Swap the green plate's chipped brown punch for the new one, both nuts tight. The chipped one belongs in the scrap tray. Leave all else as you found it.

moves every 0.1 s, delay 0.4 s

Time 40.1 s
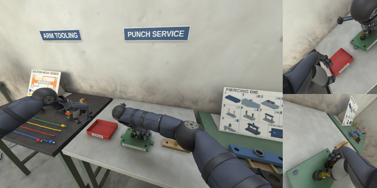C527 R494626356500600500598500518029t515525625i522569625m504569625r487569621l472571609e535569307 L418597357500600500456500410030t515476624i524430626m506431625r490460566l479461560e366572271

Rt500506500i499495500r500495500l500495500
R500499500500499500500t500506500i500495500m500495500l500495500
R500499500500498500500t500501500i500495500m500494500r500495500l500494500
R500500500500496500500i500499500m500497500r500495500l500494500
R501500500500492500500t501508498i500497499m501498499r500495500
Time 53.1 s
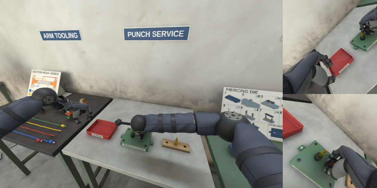C527 R493626356500600500505500600019t516530624i521564626m504564625r487558622l472560610e565561308 L418597357500600500456500410030t515476624i524430626m506431625r490460566l479461560e366572271

hold
hold
R500500501
Rt500511497i500493498
R500500500500501500500t500504499i500497499m500499499
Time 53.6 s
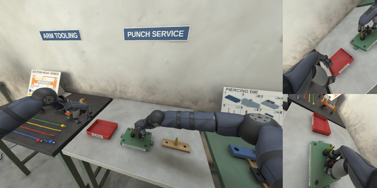C527 R493626356500600501435499576019t516530625i521564626m504564626r487558622l472560610e580559304 L418597357500600500456500410030t515476624i524430626m506431625r490460566l479461560e366572271

R500500500500504500500t500499500i500501500m500501500r500501500l500501500
R499500500499519500500t500498500i500502500m500502500r500502500l500502500e494507503
R499500501499536500500t500497500i500503500m500503500r500504500l500504500
R500500501500548500500t500497500i500504500m500504500r500505500l500505500
R500499501501555499500t500497500
R500500501501558499500r500507500l500507500
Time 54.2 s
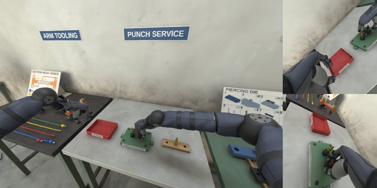C527 R494626356500600500441500580022t516528625i522565626m504565625r487558622l472560610e581559304 L418597357500600500456500410030t515476624i524430626m506431625r490460566l479461560e366572271

R500500501500559499500t500499500r500506500l500506500e448510508
R500500501500558499500t500501500m500499500
R500499501500558499500i499499500
R500500500500556499500
R501500499500552499500
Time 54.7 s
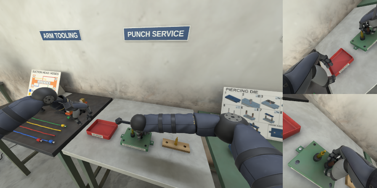C527 R494625356499600500531500595030t516524625i522569626m504569626r487566622l472568610e565562308 L418597357500600500456500410030t515476624i524430626m506431625r490460566l479461560e366572271

R500500498500535500500
R500500499500514500500
hold
hold
hold
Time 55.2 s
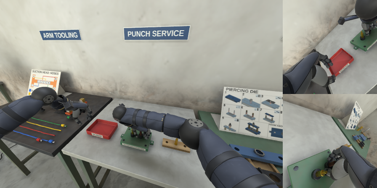C527 R494625357499600500595500530028t516525625i521568626m504568626r487569622l472571610e538568308 L418596357500600500456500410030t515476624i524430626m506431625r490460566l479461560e366572271

hold
R500499500t499506500i500493500m500495500r500495500l500495500
hold
Rt500506500i500493500m500494500r500495500l500495500
R500500500500499500500t500503499i500496499m500499499r500493500l500492499
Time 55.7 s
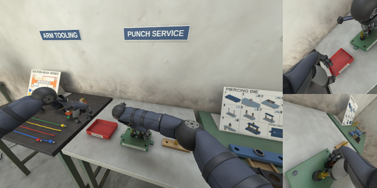C527 R494625357499600500598500518028t516526625i521568626m504568626r487569622l472571610e535569307 L418596357500600500456500410030t515476624i524430626m506431625r490460566l479461560e366572271

R500500500500496500500t500508498i500494498m500498499r500493500
R500500500500491500500t501514496i500492497m500497498
R499500500500475500500t501517495i500490497
R500500500500458500500
R500500500500448500500m500495499
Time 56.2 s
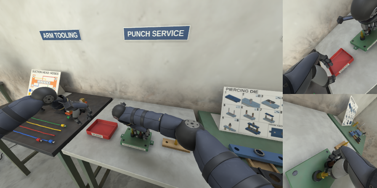C527 R494625357500600500598500519022t515528625i521564626m504564626r487561622l472562609e535568307 L418596357500600500456500410030t515476624i524430626m506431625r490460566l479461560e366572271

R501500499500445500500i499490497
R501500499500443500500
R501500500500443500500
R501500499499443500500
R501500499499444501500
